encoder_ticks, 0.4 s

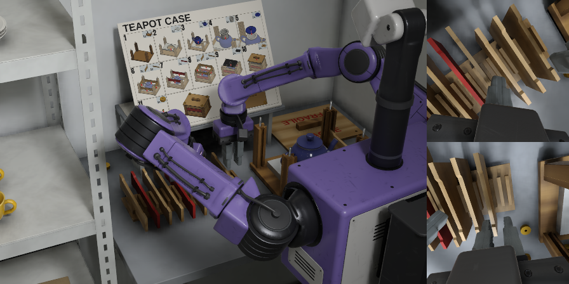R joints 122 -13 32 65 -3 -72 64, 561 18 102, -1 0 -100, -9 -100 0, 20. L joints 118 28 39 89 -32 -42 -11, 588 118 72, 18 -39 -91, -78 -62 11, 0. Torso joints 729. Base. Camera -724 813 1133, 73 -42 -54, -49 -87 1
3435,1904,2407,2785,2017,1230,2781,20,3389,2371,2497,3061,1686,1572,1923,0,729,0,0,2048

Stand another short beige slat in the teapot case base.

3402,1882,2400,2750,2010,1243,2782,20,3389,2372,2497,3061,1687,1572,1923,0,729,0,0,2048
